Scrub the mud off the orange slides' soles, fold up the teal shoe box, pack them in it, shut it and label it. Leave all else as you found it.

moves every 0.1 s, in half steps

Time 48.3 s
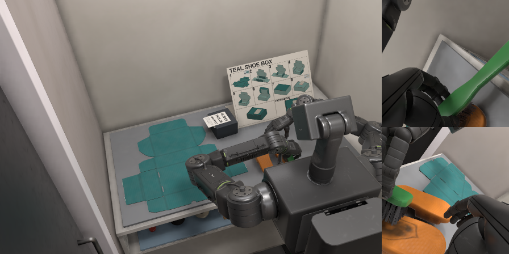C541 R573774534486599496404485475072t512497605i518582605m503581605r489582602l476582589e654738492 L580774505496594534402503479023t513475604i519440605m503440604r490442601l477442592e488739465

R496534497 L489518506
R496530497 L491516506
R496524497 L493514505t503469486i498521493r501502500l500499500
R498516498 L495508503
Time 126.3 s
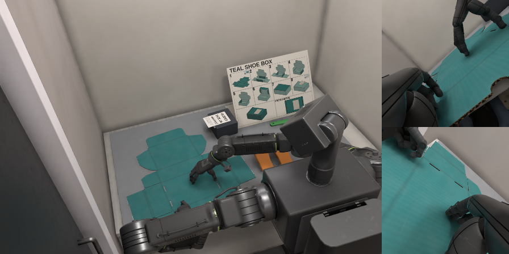C541 R490790495499600499400499491081t513493604i517589604m503589605r489590602l477588586e587738490 L470794456483589543533546418026t514487591i513434591m505463563r492466555l482467550e446712383

L499474504493500498500
L499470504492500497500t499500500
L500464506490500496500
L498462510487500496500
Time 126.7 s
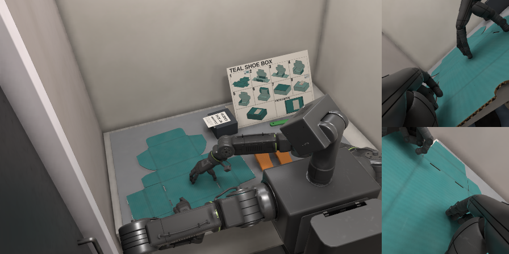C541 R490790495499600500400499491081t513493604i517589604m503590605r489590602l477588586e587738490 L469790457484591539534542416027t513488591i513434591m505463563r492466555l482467550e447708380

L497460514487500496500
L494460520487500496500
Rm501498501 L493460524487500496500t500497498
L490462530487500496500
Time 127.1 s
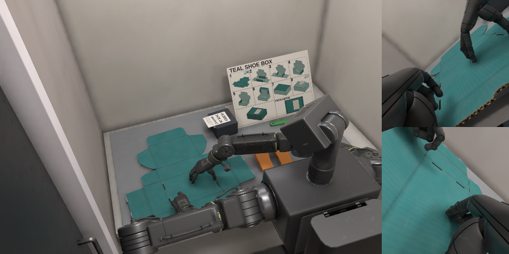C541 R490789495498600500400498491081t513494604i517589604m502590605r489590602l477588586e587738490 L468784459487594532535535413028t512489591i513434591m505463563r492466555l482467550e448703378

Rm502498501 L491466534486500494500
L490472535486500494500t501497498
L488476539485500493500
Rm503497502 L487482538486500494500
